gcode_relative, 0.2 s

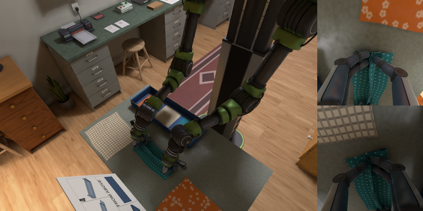R 614 -119 22, -3 0 -100, -99 11 3, 6, tips 0 -13 145, 12 10 146, -12 10 146. L 610 90 23, 1 0 -100, 100 2 1, 6, tips 0 13 145, 12 -10 146, -12 -10 146. Base. Camera 866 350 950, -41 -49 -77, -71 70 -7

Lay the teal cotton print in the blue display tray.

T1 G91 G1 X3.2 Y-0.3 Z-0.4 A0.0 B0.0 C0.0 S36.4
T1 M100 (thumb) 0.0 -4.4 0.1
T1 M100 (index) 0.0 4.9 0.2
T1 M100 (middle) 0.0 4.8 0.2
T2 G91 G1 X4.4 Y0.6 Z-0.2 A0.0 B0.0 C0.0 S36.3
T2 M100 (thumb) 0.0 4.9 0.1
T2 M100 (index) 0.0 -4.3 0.3
T2 M100 (middle) 0.0 -4.3 0.2
